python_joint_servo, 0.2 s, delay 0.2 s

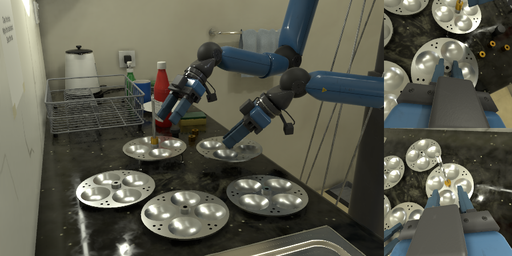R joints -17 8 95 8 -59 -10, 609 -23 112, 63 32 -71, 45 -89 0, 46. L joints -17 -17 113 4 -52 -6, 465 86 68, 65 -26 -71, -37 -93 0, 21. Torso joints 802. Base. Camera 772 909 403, -23 -92 -32, -97 24 0
right.servo_j([-0.305, 0.146, 1.659, 0.134, -1.031, -0.183])
right.gripper.move(0.046)
left.servo_j([-0.294, -0.292, 1.976, 0.071, -0.907, -0.104])
left.gripper.move(0.021)
torso.move(0.802)
base.move(0.000, 0.000, 0.000)

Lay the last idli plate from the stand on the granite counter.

right.servo_j([-0.325, 0.248, 1.417, 0.130, -0.887, -0.182])
left.servo_j([-0.290, -0.288, 1.889, 0.080, -0.824, -0.119])
left.gripper.move(0.012)
